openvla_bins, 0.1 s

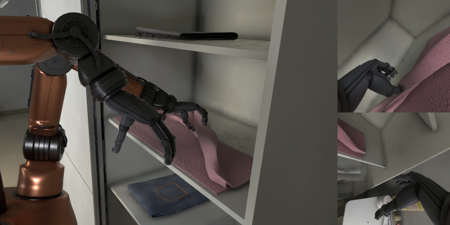R -47 70 472, -3 95 30, 98 9 -17, 81, tips 13 -10 103, 18 89 104, 3 90 105, -11 90 102. L 105 46 924, 46 82 35, -87 49 2, 31, tips 13 -19 104, 18 -61 105, 4 -63 105, -11 -63 102. Camera 1373, 3 -95 -30

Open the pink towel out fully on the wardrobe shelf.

128 128 128 128 128 128 255 128 128 128 128 128 128 128 128 128 128 128 128 123 134 120 130 133 124 95 128 129 128 128 128 128 128 129 128 128 128 128
